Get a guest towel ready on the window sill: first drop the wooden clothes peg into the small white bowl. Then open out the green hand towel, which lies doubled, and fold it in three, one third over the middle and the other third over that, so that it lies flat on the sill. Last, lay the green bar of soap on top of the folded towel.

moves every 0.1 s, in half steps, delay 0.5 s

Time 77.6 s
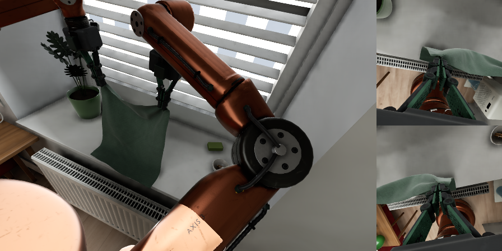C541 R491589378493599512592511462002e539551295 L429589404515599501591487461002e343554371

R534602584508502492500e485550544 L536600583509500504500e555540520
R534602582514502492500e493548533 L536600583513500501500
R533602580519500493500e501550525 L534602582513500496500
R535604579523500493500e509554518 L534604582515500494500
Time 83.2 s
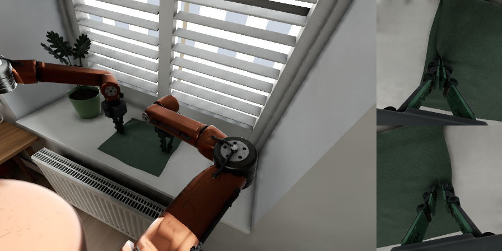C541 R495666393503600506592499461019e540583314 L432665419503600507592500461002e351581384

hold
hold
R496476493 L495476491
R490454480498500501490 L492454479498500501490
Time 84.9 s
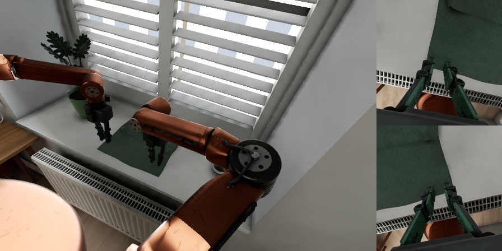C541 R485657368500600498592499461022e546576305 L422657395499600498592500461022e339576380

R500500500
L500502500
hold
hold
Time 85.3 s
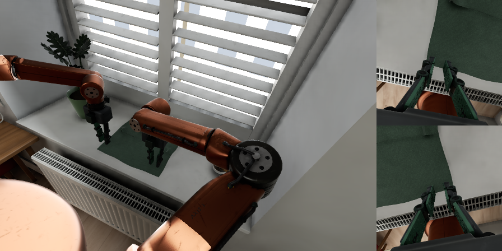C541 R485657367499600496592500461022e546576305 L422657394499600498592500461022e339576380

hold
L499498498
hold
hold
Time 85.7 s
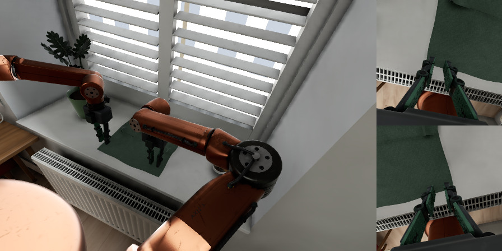C541 R485657367499600497592500461022e546576305 L422658394499600497592500461022e339576380

R498506486500498500500 L492506488e491498496
R498516471500496500500 L483518476498504501500e484498494
R496530455500492500500 L473530462498506501500
R496540449500492500500 L471538456498508499500
R496544457 L475542463499506498500
R496540472501496502500 L485540477
R498528486 L493526490500502500500
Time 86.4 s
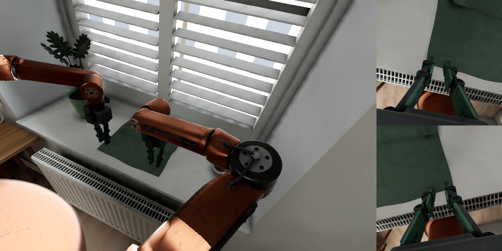C541 R485658367499600497592500462022e546576305 L422658393499600497592500461022e338576380

hold
R499504498
hold
hold
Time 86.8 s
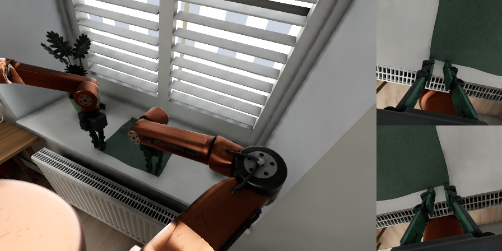C541 R484664360499600497594499465022e549578302 L417664387499600497591499458022e334577379

hold
hold
hold
R500502500499500498500 L500502500
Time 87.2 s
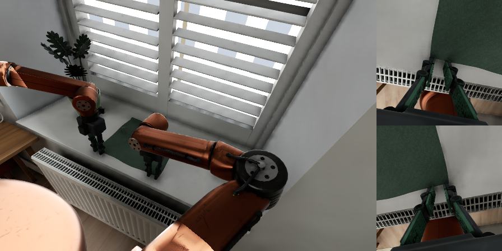C541 R484667358499600497594500466022e550580302 L416667386499600497590500457022e334578379

R498504501 L500504500501502502500
R498506501 L500506500
R499508498500500500495 L500506500500500500495
R498508499 L502506499500500500500
R496508499500500500490 L503506497500500500490
R494506502 L505506496
R494506502500500500493 L507504496500500500493
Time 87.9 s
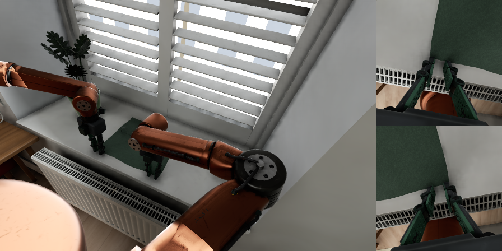C541 R484668358499600496594500466022e549580302 L417668386498600497590500457022e334579379

R492506502500500500494 L509506495500500500494
R492506502 L509504495500500500495
R494504500498500499495 L505504496
hold
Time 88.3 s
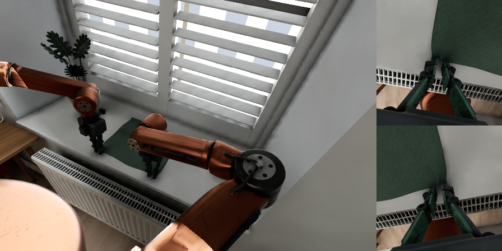C541 R483668359499600497594500466012e549581303 L417668386499600497590500456012e334579379

hold
R499504498500500500500
hold
hold
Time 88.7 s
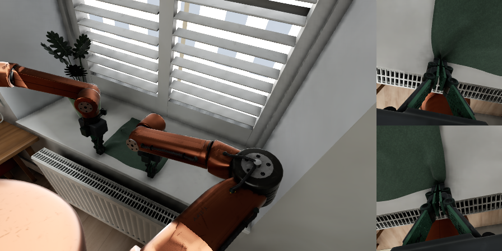C541 R482668359499600497594500466002e549581304 L419668385499600497590500457002e336579380

hold
R500494500500500500514
R502490499499502502522
R510488499
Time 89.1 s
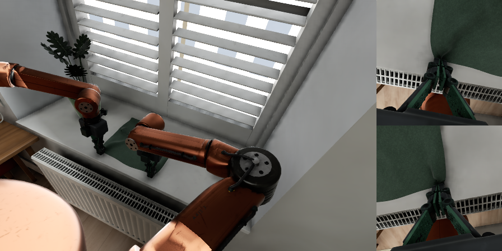C541 R481668359500600497594499467000e548581305 L419668385499600497590500457002e336579380

R518490499
R518496499
R513504501
hold
R500504500
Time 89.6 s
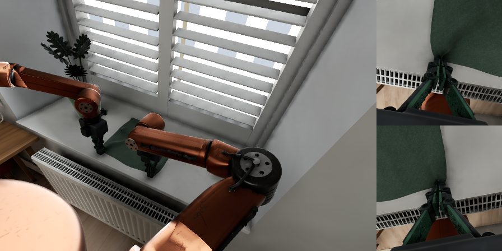C541 R481668359499600497594500466004e548581304 L419668385499600497590500457002e336579380

hold
hold
hold
hold
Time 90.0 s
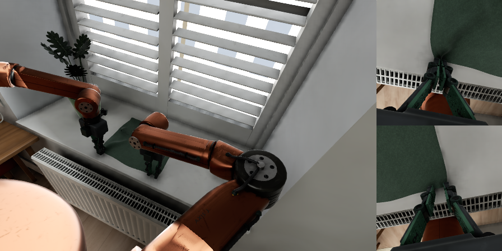C541 R484667359498600496594500466022e550581302 L419668385499600497590500457002e336579380

R500502500
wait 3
R499500498
R499502496
R499502496502498499500
R499504496
hold
R499506498
R498506499500500500494
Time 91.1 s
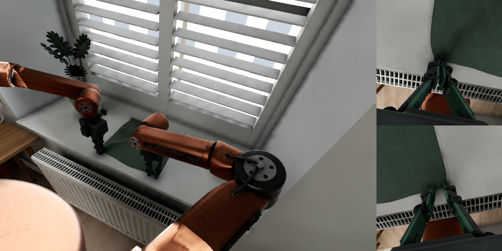C541 R484668359498600496594500466022e550581302 L419668385499600497590500457002e336579380

R496506499
R494506500498500501490
R494506502
R492506502498500501494
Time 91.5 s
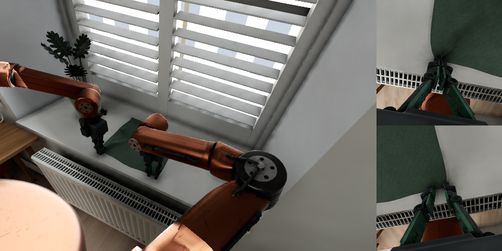C541 R484668359499600497594500466022e550581302 L419668385499600497590500457002e336579380

R490506503500500500495
R490506503
hold
hold
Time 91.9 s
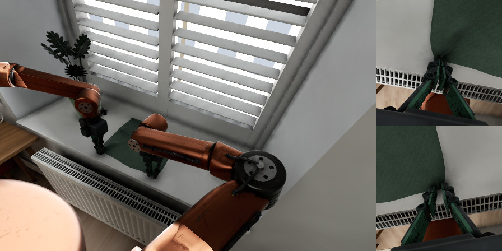C541 R483668359499600497594500467012e550581302 L419668385499600497590500457002e336579380

hold
hold
hold
R494488487494506502500 L494488487497496503500
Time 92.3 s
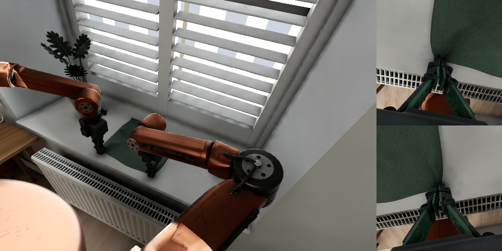C541 R482668359499600497594500466003e549582304 L419668385499600497590500457002e336579380

R488474472491510505500 L488472472493492504500
R478464450485510506500 L479462448487492506500
R470462430481508507500 L472462429483494507500
R463470415479504508500 L465474414480496510500
R462480411477502508500e503484489 L462482411478498510500e483494492
R466484418479500508500 L466484418480498510500e483494492
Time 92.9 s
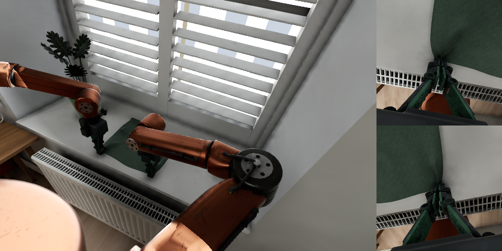C541 R482668359499600497594500466003e549581304 L419668385498600496590500457002e336579380

R473488435483500507500 L473488435483500507500e490496494
R485492461489500505500 L482492459489500505500
R492496479
hold
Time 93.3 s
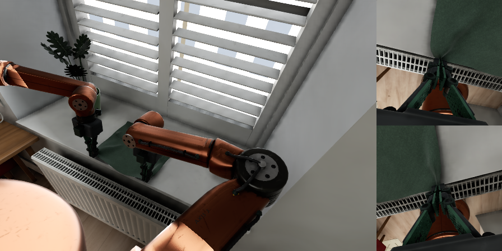C541 R477663349495599488592500461003e549579302 L414663375495599488592500461002e333577378

L499500496498500501500
hold
hold
L500500500
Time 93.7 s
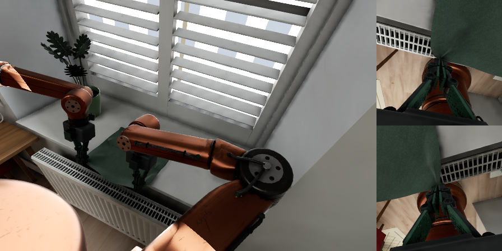C541 R473661338491597479592500461003e550577300 L410661363491597479592500461002e331577377

R501498502 L501496502
R502486516 L510484514
R506470536498500501500 L521466531498500501500
R513452559 L534446553
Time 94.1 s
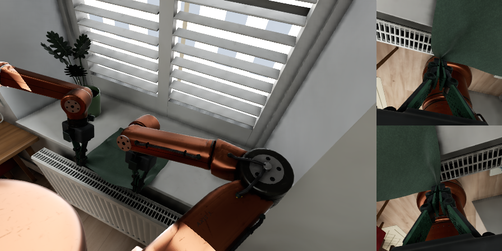C541 R472660337490597478592500461003e550577300 L409660362490597478592500461002e331577377

R517440576496500501500 L543434571496500501500
R523438589 L549432586496500501500e554484514
R530444598494500502500 L552438595494500502500e563486516
R536456604494500502500 L552452604494500502500e574492519
